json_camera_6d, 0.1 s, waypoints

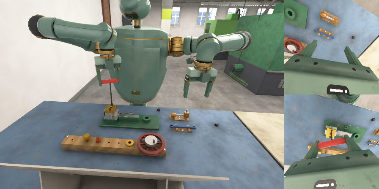R -153 -60 662, -2 88 48, 93 -15 33, 79. L 243 1 623, -2 89 46, 100 -3 9, 90. Base. Camera 473, 2 -89 -46
{"right": {"position": [-0.153, -0.060, 0.662], "rotation": [-0.360, -0.454, 0.815, 0.933, -0.155, 0.326], "gripper": 0.079}, "left": {"position": [0.243, 0.001, 0.623], "rotation": [-0.098, -0.463, 0.881, 0.995, -0.032, 0.094], "gripper": 0.090}, "base": [0.000, 0.000, 0.000]}

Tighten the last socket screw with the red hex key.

{"right": {"position": [-0.152, -0.055, 0.666], "rotation": [-0.356, -0.454, 0.817, 0.934, -0.158, 0.320], "gripper": 0.070}, "left": {"position": [0.243, 0.001, 0.622], "rotation": [-0.108, -0.462, 0.881, 0.994, -0.039, 0.102], "gripper": 0.090}, "base": [0.000, 0.000, 0.001]}
